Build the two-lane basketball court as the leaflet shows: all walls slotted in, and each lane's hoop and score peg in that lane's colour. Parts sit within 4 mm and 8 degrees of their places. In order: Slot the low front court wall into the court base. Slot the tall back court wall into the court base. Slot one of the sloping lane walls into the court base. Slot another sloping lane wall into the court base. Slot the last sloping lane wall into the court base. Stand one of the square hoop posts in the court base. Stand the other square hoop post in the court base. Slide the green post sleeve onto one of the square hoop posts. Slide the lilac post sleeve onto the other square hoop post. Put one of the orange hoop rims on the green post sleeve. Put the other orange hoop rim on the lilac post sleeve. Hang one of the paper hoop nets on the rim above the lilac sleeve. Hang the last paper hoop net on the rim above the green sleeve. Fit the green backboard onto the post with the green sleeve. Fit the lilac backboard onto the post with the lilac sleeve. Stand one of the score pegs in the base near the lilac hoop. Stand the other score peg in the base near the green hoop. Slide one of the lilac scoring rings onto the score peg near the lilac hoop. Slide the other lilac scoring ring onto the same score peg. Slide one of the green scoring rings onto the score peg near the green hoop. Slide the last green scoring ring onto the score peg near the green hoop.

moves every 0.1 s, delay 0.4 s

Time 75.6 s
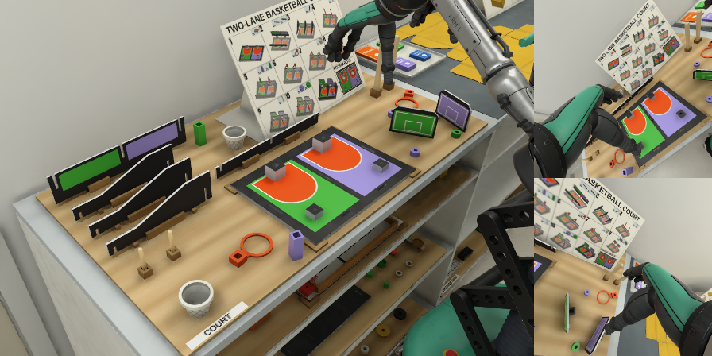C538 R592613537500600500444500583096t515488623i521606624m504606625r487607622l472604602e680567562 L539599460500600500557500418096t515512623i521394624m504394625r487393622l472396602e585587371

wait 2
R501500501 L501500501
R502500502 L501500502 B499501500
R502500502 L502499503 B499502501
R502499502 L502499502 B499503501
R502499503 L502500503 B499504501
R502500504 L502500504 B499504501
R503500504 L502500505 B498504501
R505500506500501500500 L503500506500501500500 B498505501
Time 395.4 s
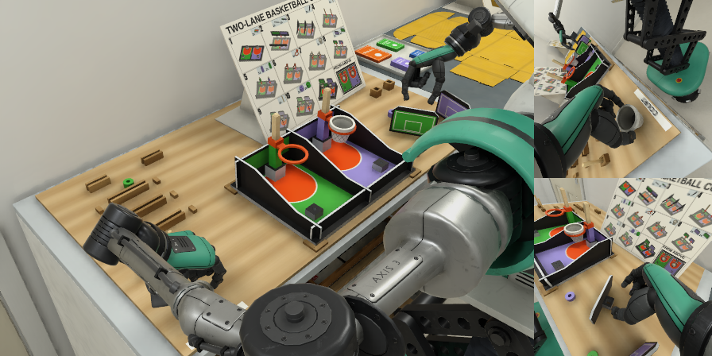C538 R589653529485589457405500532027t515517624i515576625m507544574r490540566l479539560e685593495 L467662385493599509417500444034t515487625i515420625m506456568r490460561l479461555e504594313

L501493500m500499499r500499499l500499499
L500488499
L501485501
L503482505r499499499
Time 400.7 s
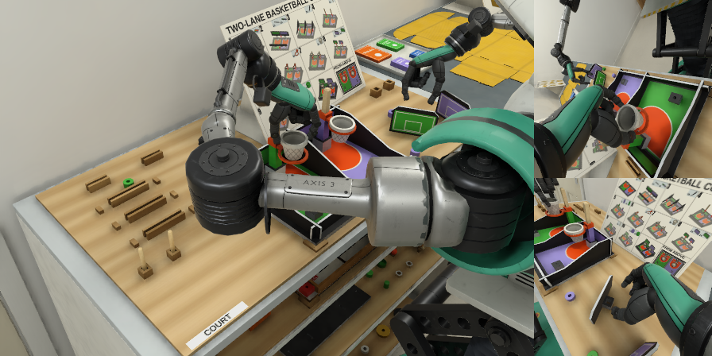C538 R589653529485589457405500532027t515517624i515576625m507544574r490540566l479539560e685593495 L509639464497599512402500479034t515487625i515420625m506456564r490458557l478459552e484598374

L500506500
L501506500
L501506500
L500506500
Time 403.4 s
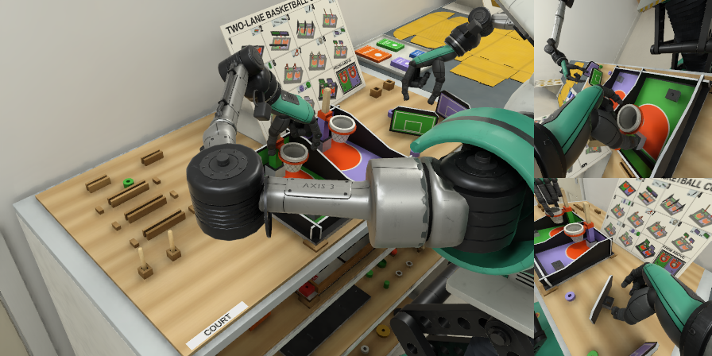C538 R589653529485589457405500532027t515517624i515576625m507544574r490540566l479539560e685593495 L509646464497599512402500479050t515498625i515409625m506456573r490459562l479461557e484600374

Lr500500502
hold
L501497499
L501492498
L501485498
L502480498
L502477498e499489499
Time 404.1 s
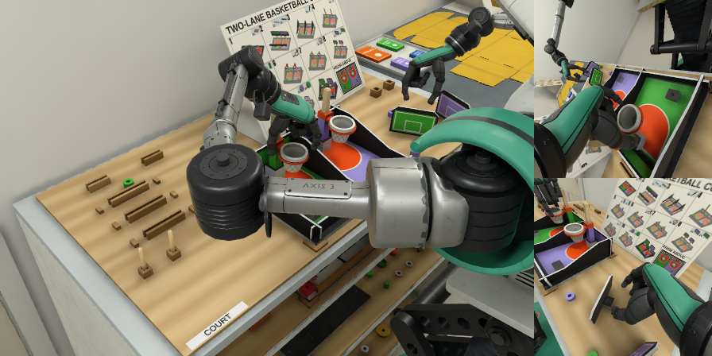C538 R589653529485589457405500532027t515517624i515576625m507544574r490540566l479539560e685593495 L509646464497599512402500479050t515498625i515409625m506456574r490459565l478461560e484600374

L502476498e499488499
L500476495e499490496
L495475490499498499500e499491492
L487479484498496499500e499493485
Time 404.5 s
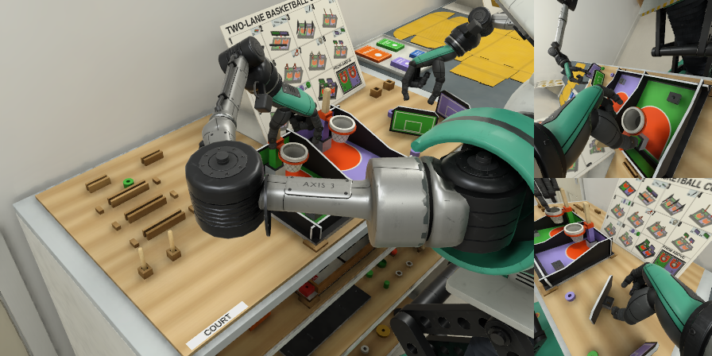C538 R589653529485589457405500533027t515517624i515576625m507544574r490540566l479539560e685594495 L510638463497599512402500479050t515498625i515409625m506456574r490459565l478461560e483597373

L479485477497494499500e499495478
L473491472496492499500e499497474
L470494471496491499500e500498473
L469496472496491499500
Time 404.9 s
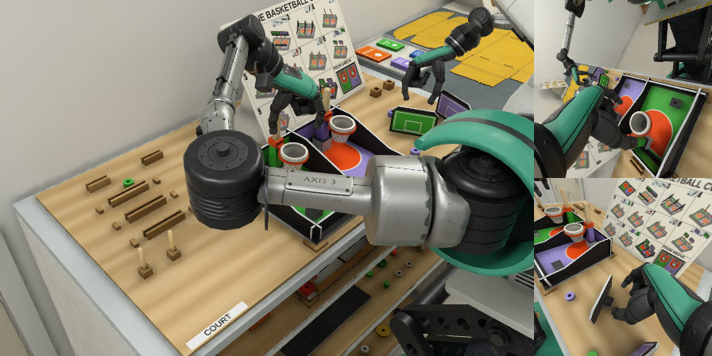C538 R589653529485589457405500532027t515517624i515576625m507544574r490540566l479539560e685594495 L507628459497599511403500476050t515498625i515409625m506456574r490459565l478461560e483593370

L469497474496491499500
L470500475496492498500
L469502477496492498500
L469505479496491498500
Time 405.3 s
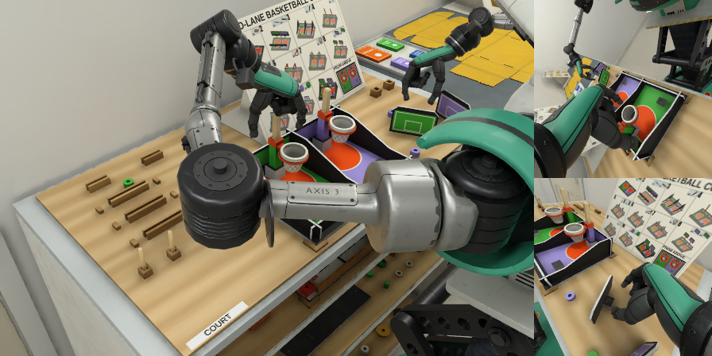C538 R589653529485589457405500532027t515517624i515576625m507544574r490540566l479539560e685593495 L497625448498600506406500466050t515498625i515409625m506456574r490459565l478461560e483592358

L469507481496491499500
L469507481497492499500e502499490
L469507481497492498500e501498493
L473507483497493498500
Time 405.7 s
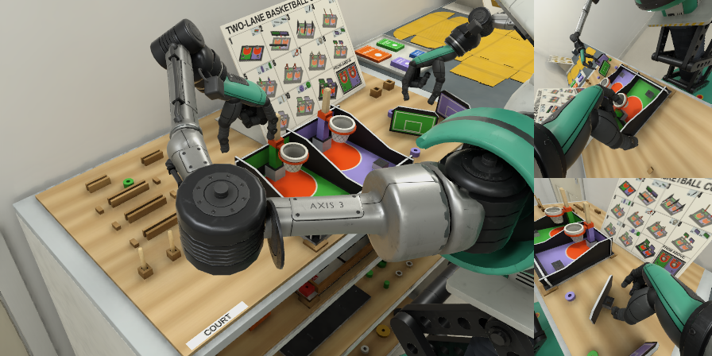C538 R589653529485589457405500533027t515517624i515576625m507544574r490540566l479539560e685593495 L482626437501600500412501452050t515498625i515409625m506456574r490459565l478461560e484593351

L480506488497494499500
L488503493
L495501497
hold
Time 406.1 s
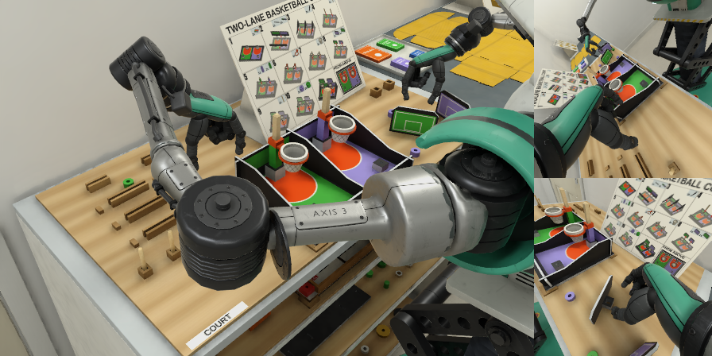C538 R589653529485589457405500532027t515517624i515576625m507544574r490540566l479539560e685594495 L469629429504600496418501442050t515498625i515409625m506456574r490459565l478461560e485593348

hold
hold
hold
R499503499t500503500i500498500
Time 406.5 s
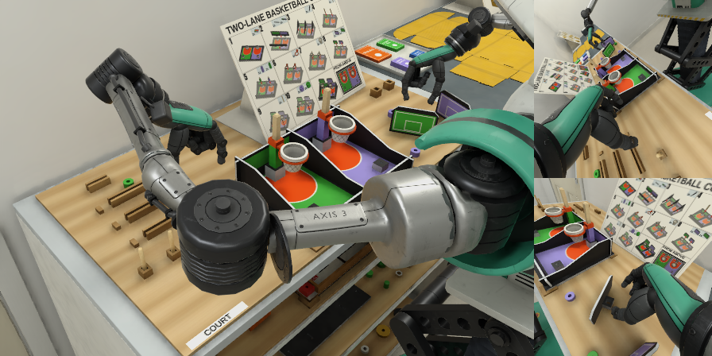C538 R589653529485589457405500533027t515517624i515576625m507544574r490540566l479539560e685594495 L466630427504600495420500440050t515498625i515409625m506456574r490459565l478461560e485594347

R499506497t501507499i501494499m500500499r500500499l500500499
R499509495t500502500i500499500m499500500r499500500l500501500
R499511494t500499500l500500501
R498513494m500500501r500500501l500500501
R498513494
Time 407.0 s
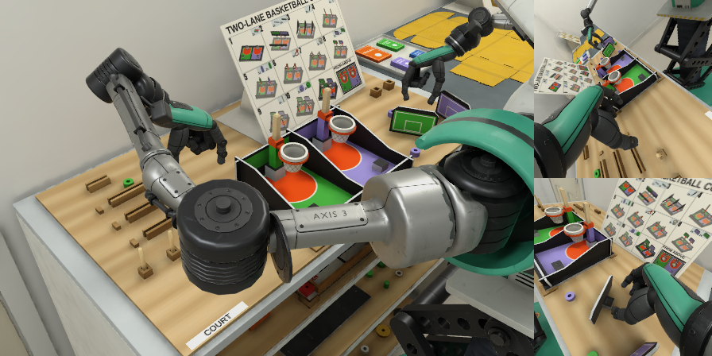C538 R589654529485589457405500533026t515519624i515575625m507544574r490540566l479539560e685594495 L466630427504600495420500440050t515498625i515409625m506456574r490459565l478461560e485594347

R498513494
R499513494
R498512495
R498512495
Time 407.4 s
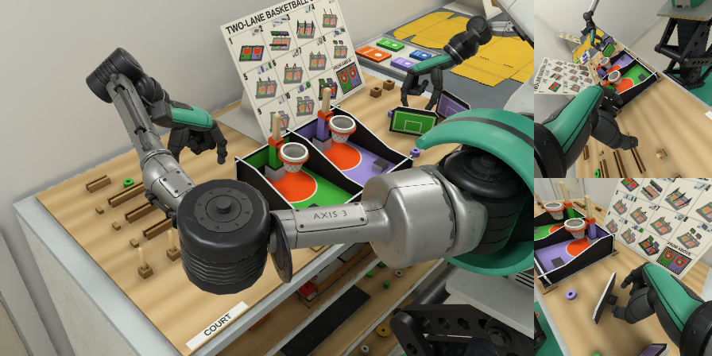C538 R588659526485589457405500532024t515519624i515575625m506544574r490540566l479539560e685595495 L466630427504600495420500440050t515498625i515409625m506456574r490459565l478461560e485594347

R499510495
R500507496
hold
hold
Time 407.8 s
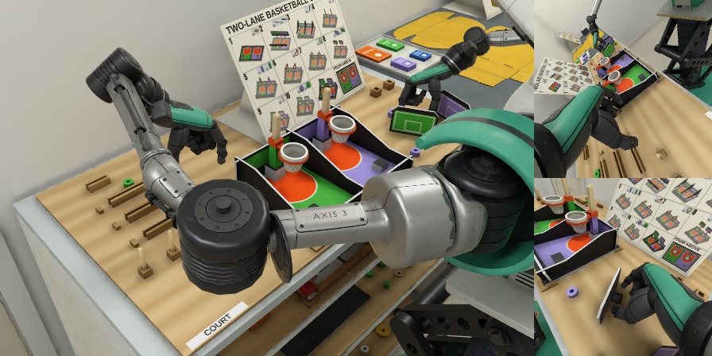C538 R587665524485589457405500532025t515519624i515575625m506544574r490540566l479539560e684596496 L466630427504600495420500440050t515498625i515409625m506456574r490459565l478461560e485594347

hold
hold
hold
Rt500505500i500495500
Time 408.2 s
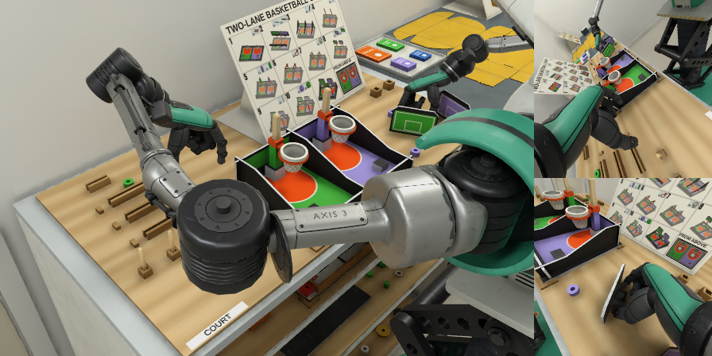C538 R587667523485589457405500532025t515519624i515575625m506544574r490540566l479539560e684596496 L466630427504600495420500440050t515498625i515409625m506456574r490459565l478461560e485594347

hold
Rt500505500i500495500
Rt500504500i500495500
Rt500504500i500495500
Rt500504500i500495500
R500500500t500504500i500495500
Rt500504500i500495500
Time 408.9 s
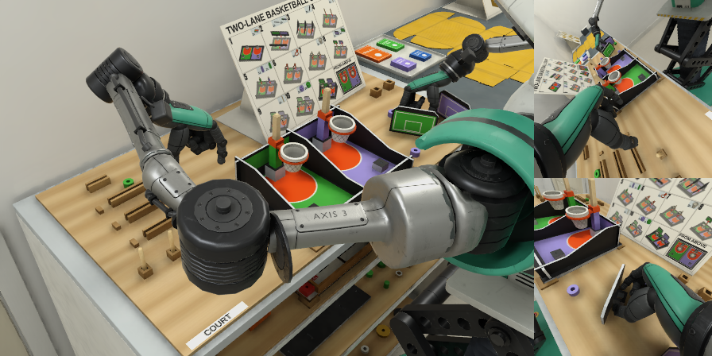C538 R587667523485589457405500532017t515524624i515570625m506544574r490540566l479539560e684596496 L466630427504600495420500440050t515498625i515409625m506456574r490459565l478461560e485594347

Rt500501500i500498500
Rt500505498i501494498m500500499r500500499l500500499
Rt501510497i502490497m500500497r500500497l501500497
Rt501511497i502490497
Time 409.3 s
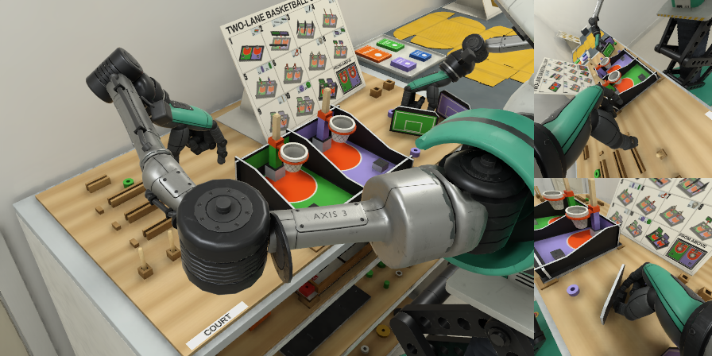C538 R587667523485589457405500533011t515528625i515564626m506544574r490540566l479539560e684596496 L466630427504600495420500440050t515498625i515409625m506456574r490459565l478461560e485594347

Rt501512497i501490497m500500497r500500497l501500497
Rm500500497r500500497l501500497
Rm500500497r500500497
Rm500500497r500500497l500500498
Rm500500497r500500497l500500498
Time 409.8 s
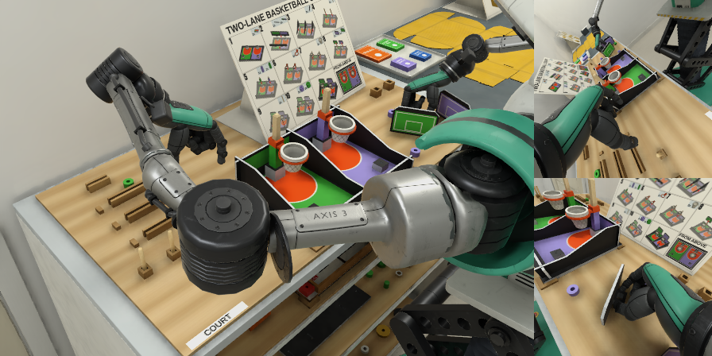C538 R587667523485589457405500533009t515529624i516563625m507544571r490540563l479539557e684596496 L466630427504600495420500440050t515498625i515409625m506456574r490459565l478461560e485594347

hold
R500499500m500500497r500501498l500501498
R500498500
R500497500
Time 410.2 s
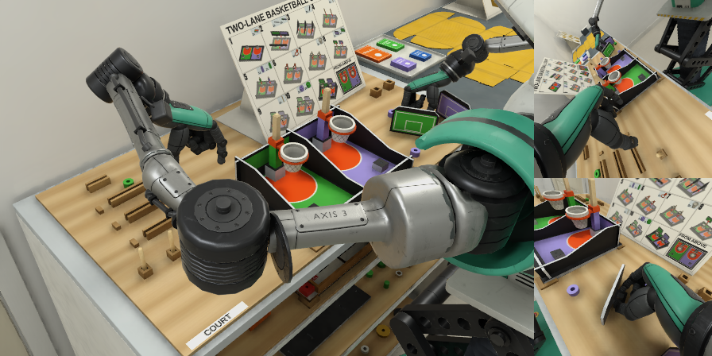C538 R587667523485589457405500532009t515529624i515563625m507544567r490540559l479539553e684596496 L466630427504600495420500440050t515498625i515409625m506456574r490459565l478461560e485594347

R500496500m500501498r499501499l500501499
R500496500
hold
R500498499r500501499l500501499
hold
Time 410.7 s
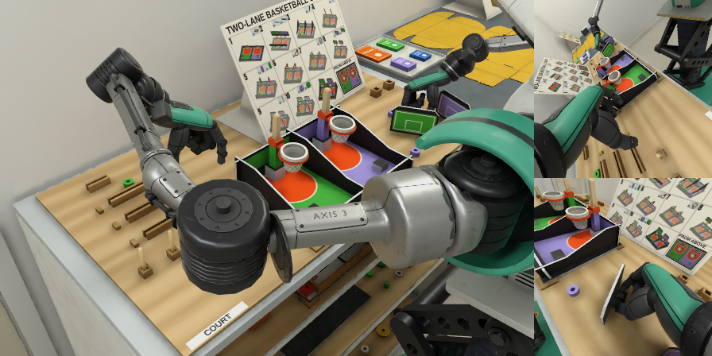C538 R587666523485589457405500532010t515529624i515563625m507544564r490541557l479540552e684596495 L466630427504600495420500440050t515498625i515409625m506456574r490459565l478461560e485594347

R500499500
Rr500502499
hold
hold
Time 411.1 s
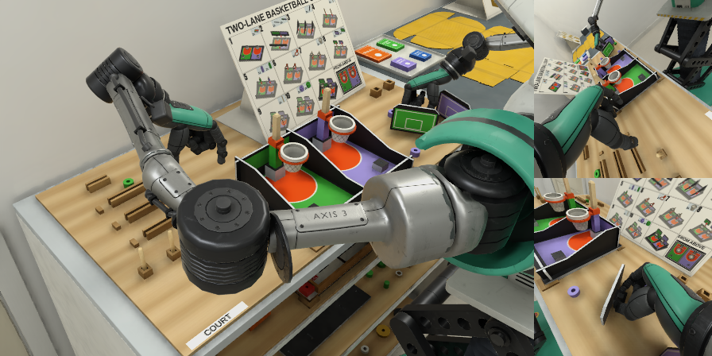C538 R587665523485589457405500532010t515529624i515563625m507545563r490542556l478542551e685595495 L466630427504600495420500440050t515498625i515409625m506456574r490459565l478461560e485594347

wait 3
R500497500
R500493500
R500490500
R501488499
R500485499
R498484499500499500500
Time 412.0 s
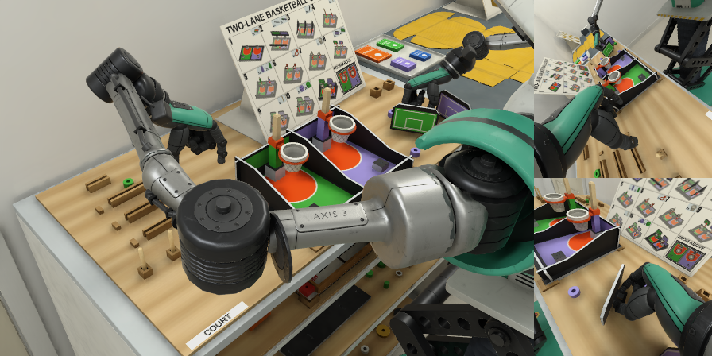C538 R587664523485589457405500533010t515529624i515563625m507545563r490543556l478542551e685595495 L466630427504600495420500440050t515498625i515409625m506456574r490459565l478461560e485594347

R496482498500498500500
R493480497500497500500
R490478495500494500500
R486478492499492500500
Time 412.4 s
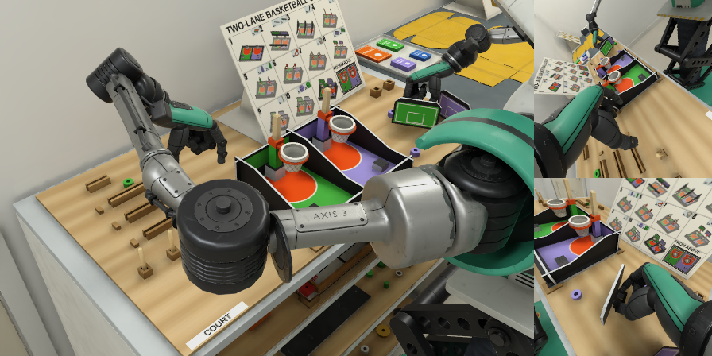C538 R587659523485589458405500532010t515529624i515563625m507545563r490543556l478542551e686593494 L466630427504600495420500440050t515498625i515409625m506456574r490459565l478461560e485594347

R484477491499492500500
R484477491500492500500
R484477491500491501500
R484477491500491501500
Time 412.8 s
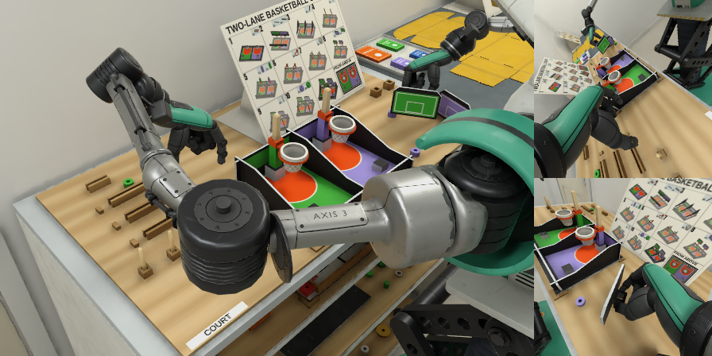C538 R584650521488589457403500526010t515529624i515563625m507545563r490543556l478542551e684595496 L466630427504600495420500440050t515498625i515409625m506456574r490459565l478461560e485594347

R483478491500491500500
R482479490500492500500
R481480489500491500500e478507513
R480481489500491500500
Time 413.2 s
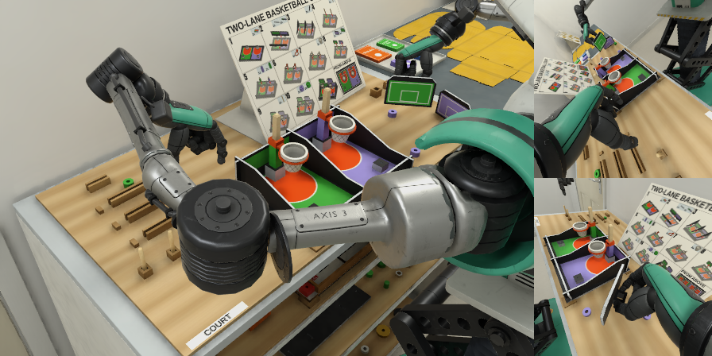C538 R576639516494589455401499512010t515529624i515563625m507545563r490543556l478542551e678599500 L466630427504600495420500440050t515498625i515409625m506456574r490459565l478461560e485594347

R478483488500491500500
R477485487500491500500
R476487487500491501500
R476489487500491501500
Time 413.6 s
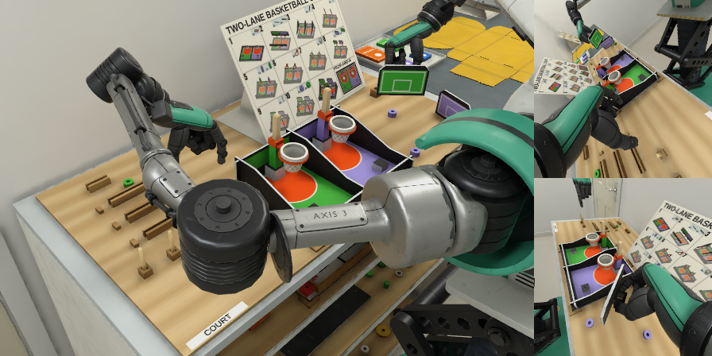C538 R568631512500589455400500499010t515529624i515563625m507545563r490543556l478542551e669603506 L466630427504600495420500440050t515498625i515409625m506456574r490459565l478461560e485594347

R476491486500491500500
R476492485500491500500
R475493485500491500500
R475493485500492500500
